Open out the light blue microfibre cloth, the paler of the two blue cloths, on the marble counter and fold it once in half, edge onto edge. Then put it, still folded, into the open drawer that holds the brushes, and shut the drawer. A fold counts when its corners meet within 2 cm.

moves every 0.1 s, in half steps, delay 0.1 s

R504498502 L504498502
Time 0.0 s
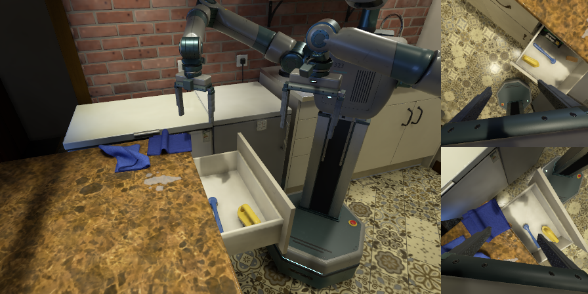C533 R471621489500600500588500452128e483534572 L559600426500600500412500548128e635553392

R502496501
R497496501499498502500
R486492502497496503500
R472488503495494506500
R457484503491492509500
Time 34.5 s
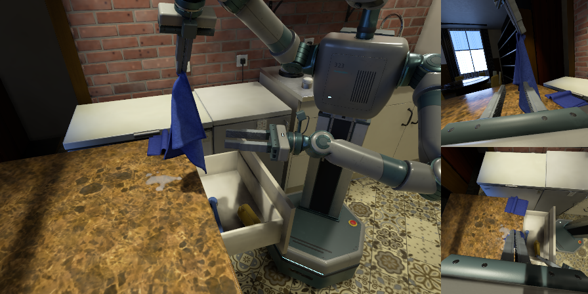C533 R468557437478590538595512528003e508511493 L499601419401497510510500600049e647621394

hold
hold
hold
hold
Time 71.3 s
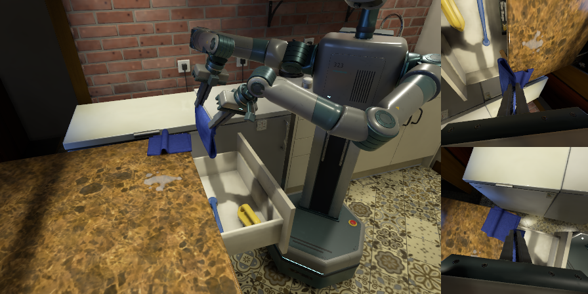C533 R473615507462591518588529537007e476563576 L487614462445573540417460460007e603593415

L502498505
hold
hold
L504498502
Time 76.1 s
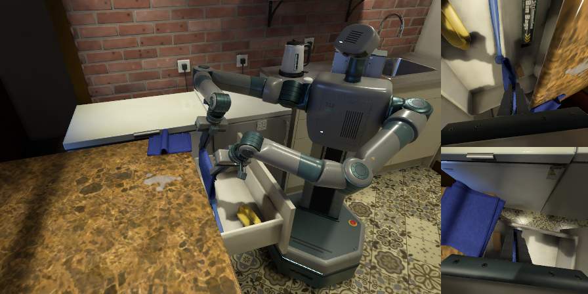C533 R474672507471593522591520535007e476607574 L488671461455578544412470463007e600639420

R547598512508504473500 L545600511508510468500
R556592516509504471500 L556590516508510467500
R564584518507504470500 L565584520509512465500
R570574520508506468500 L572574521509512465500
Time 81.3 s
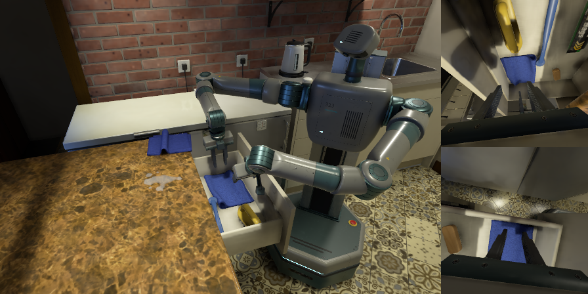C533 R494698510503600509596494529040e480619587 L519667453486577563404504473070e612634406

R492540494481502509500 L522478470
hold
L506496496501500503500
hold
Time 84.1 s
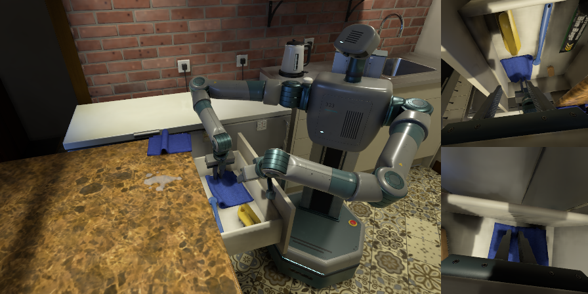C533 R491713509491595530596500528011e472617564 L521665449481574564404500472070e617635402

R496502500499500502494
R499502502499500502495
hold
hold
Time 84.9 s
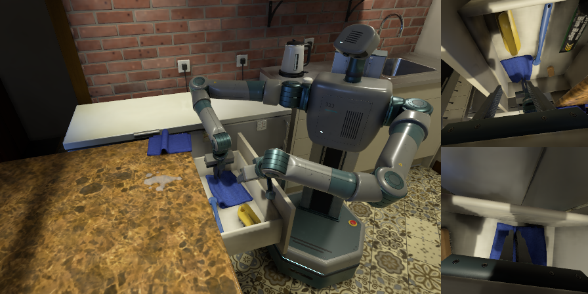C533 R490711508491595530596500528006e472617564 L521665449481574564404500472070e617635402

R509438489
R509436489
R509444491
R508456492
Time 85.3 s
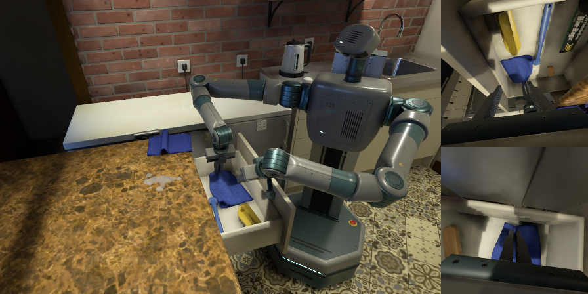C533 R491701506491595530596500528006e473615564 L521665449481574564404500472070e617635402

R507472494
hold
hold
R502496501
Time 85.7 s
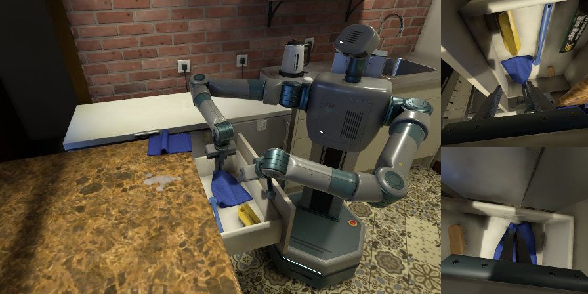C533 R492698506491595530596500528006e473614564 L521665449481574564404500472070e617635402

hold
hold
hold
R503490493493500497500
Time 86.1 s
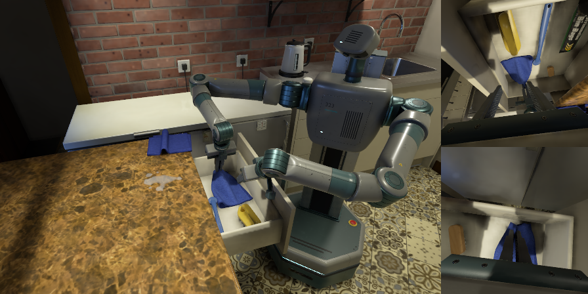C533 R492698506491595530596500528006e473614564 L521665449481574564404500472070e617635402

R507482485485500495500
R508470477475500493500
R510464474469500491500
R510462472469500491500
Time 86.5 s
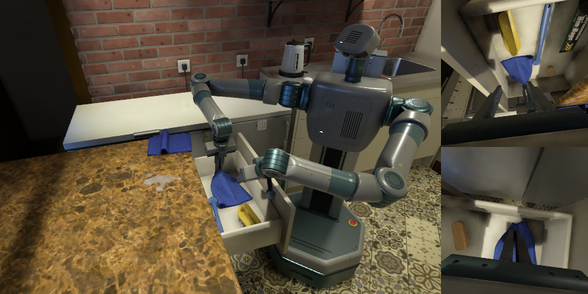C533 R493694503494598519596500528006e474614570 L521665449481574564404500472070e617635402

R509468475473500492500
R506478483
R504488491490500498500
R503494497
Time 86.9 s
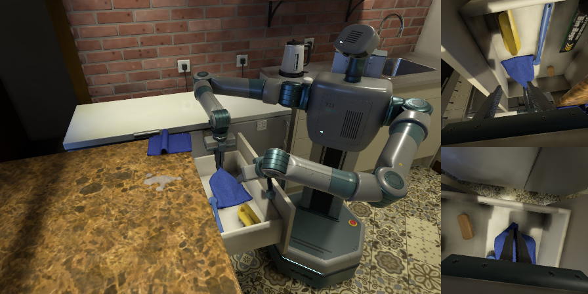C533 R493690499498600507596500528006e476615576 L521665449481574564404500472070e617635402

hold
hold
hold
hold
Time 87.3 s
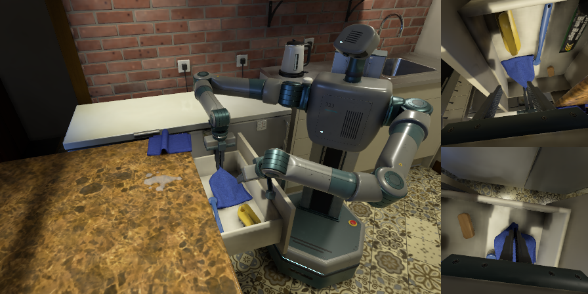C533 R494690499498600507596500528006e476615577 L521665449481574564404500472070e617635402

hold
R503498503
hold
hold
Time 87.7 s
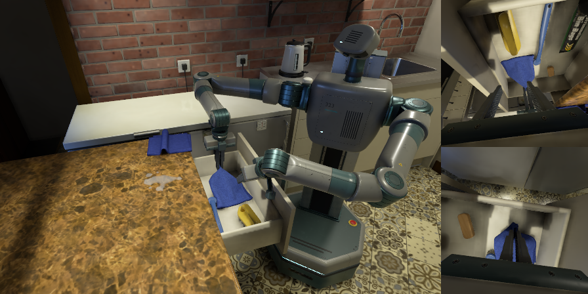C533 R494690499498600507596500528006e476615577 L521665449481574564404500472070e617635402

hold
hold
hold
R509498500504500500500
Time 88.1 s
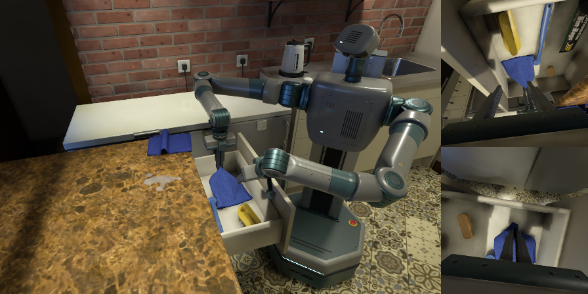C533 R494690500498600507596500528006e476615577 L521665449481574564404500472070e617635402

R515498500512500499500
R529498500522500499500
R539498500531500499500
R546498501537500497500e478470387
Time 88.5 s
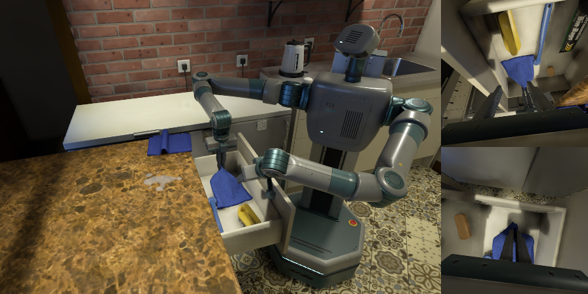C533 R496690499499599514596498528006e475614573 L521665449481575564404500472070e617635402

R548496500538502497500
R548496500541502496500
R548496501538502497500
R541496501534500498500
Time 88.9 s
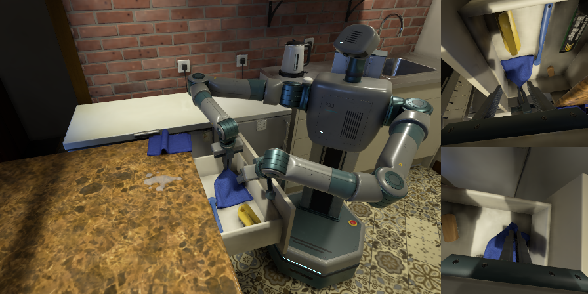C533 R503690499500594535596490526006e471610555 L521665449481574564404500472070e617635402

R532496501525500498500
hold
hold
hold
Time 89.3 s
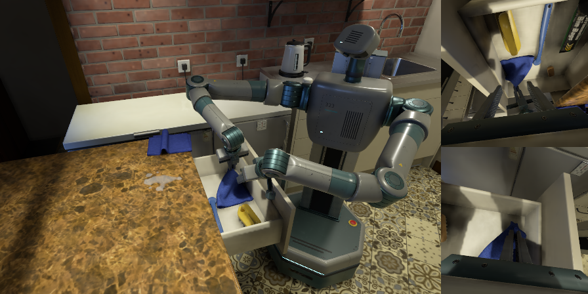C533 R508690499502588548596485524006e471608541 L521665449481574564404500472070e617635402

hold
hold
hold
hold
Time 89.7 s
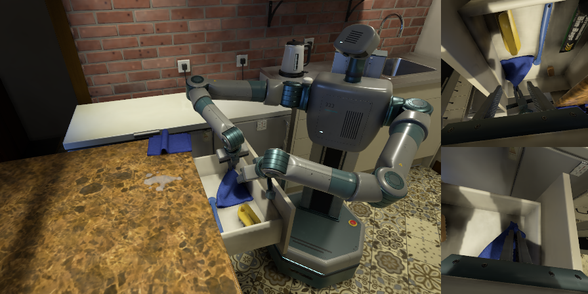C533 R508690499502588548596485524006e471608540 L521665449481574564404500472070e617635402

R498506504
R493514506502500501500
R485526509
R476534509503500503500
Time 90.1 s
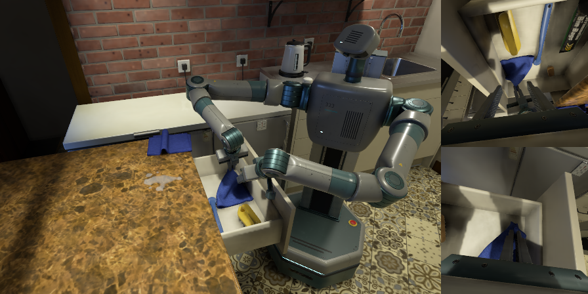C533 R507692500502588548596485524006e471609541 L521665449481574564404500472070e617635402

R465538509499496513500
R456538506497494523500
R448534503492492532500
R445532502491490535500
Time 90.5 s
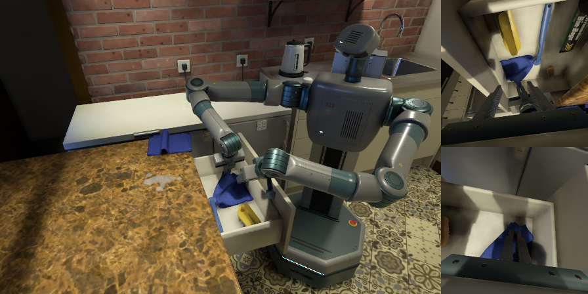C533 R501698501494588548596492526006e471611541 L521665449481574564404500472070e617635402

R443530501490490537500
R445528502491490535500
R452524500492492532500e500508489
R462518501493494525500e501502487
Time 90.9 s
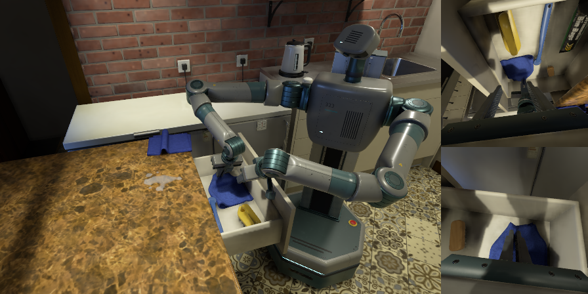C533 R491704501473587542594514531006e470614541 L521665449481574564404500472070e617635402

Re501500494
R491502500
R497500501498498504500
R500496500
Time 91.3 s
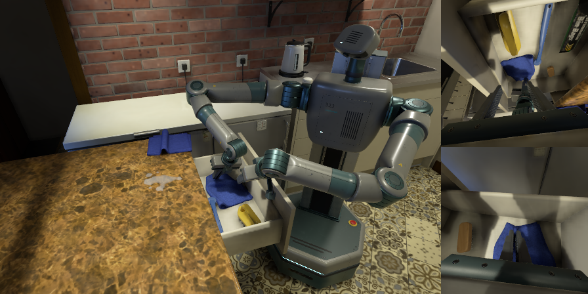C533 R488705501466585540592521532006e470614541 L521665449481574564404500472070e617636402

hold
hold
hold
R504502502499500497500
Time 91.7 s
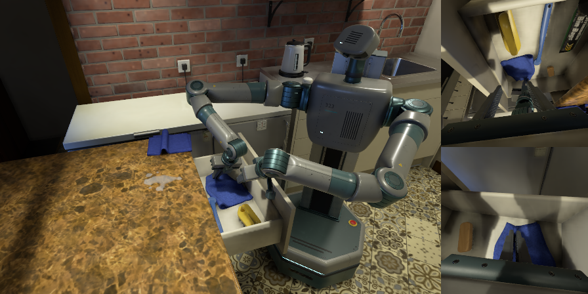C533 R488705501466585540592522533006e470613540 L521665449481574564404500472070e617636402

R505508504496500494500
R506516507491502490500
R507520510487502485500
R509524510484502482500
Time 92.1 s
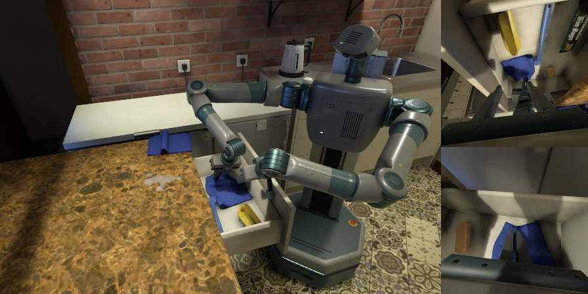C533 R488707502470588537593518531006e470614545 L521665449481574564404500472070e617636402

R509524510484500482500
R508520508485500485500
R506514507488500488500
R505508504
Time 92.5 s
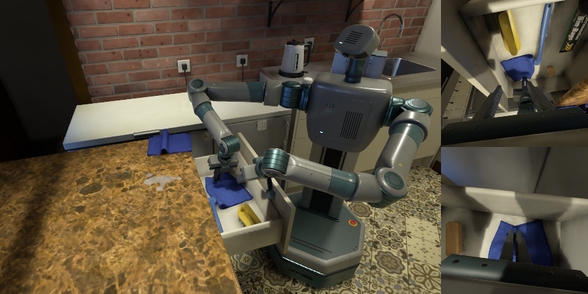C533 R489711503479593530595512530006e471616555 L521665449481574564404500472070e617636402

hold
hold
hold
hold
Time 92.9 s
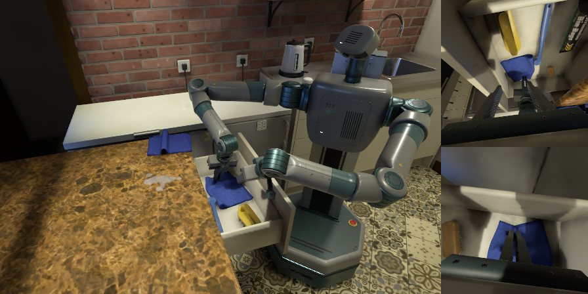C533 R490712503480594528595511530006e471617557 L521665449481574564404500472070e617636402

hold
hold
R502498501501500498513
hold
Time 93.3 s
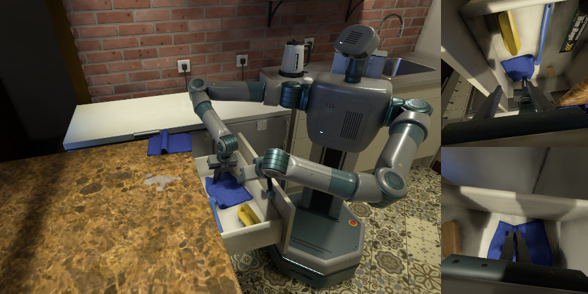C533 R490712504481594528595511530019e471617557 L521665449481574564404500472070e617636402

hold
hold
R502496501499500502510
R503492499
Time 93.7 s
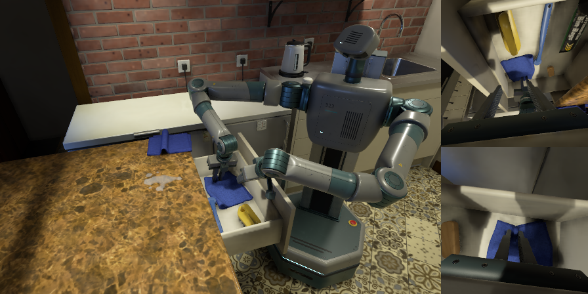C533 R490712504481594528595510530029e471617557 L521665449481574564404500472070e617636402

R503484497
R507472494
R510458491
R516436488
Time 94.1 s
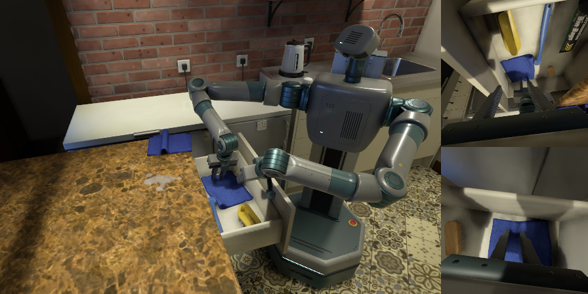C533 R490709503481594528595511530029e471616557 L521665449481574564404500472070e617636402

R523414484499500497503
R535394481496502494500e502462501
R546384481494502493500e501456503
R554378482493502490500e503456497
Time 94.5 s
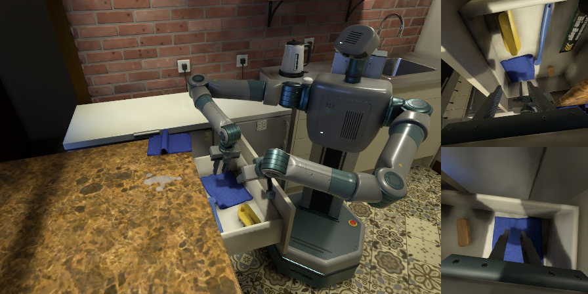C533 R495693500483595526595509529032e472611557 L521665449481574564404500472070e617636402

R554380482493500490500e503454499
R548398486493500490500e504464495
R537420490
R525452494
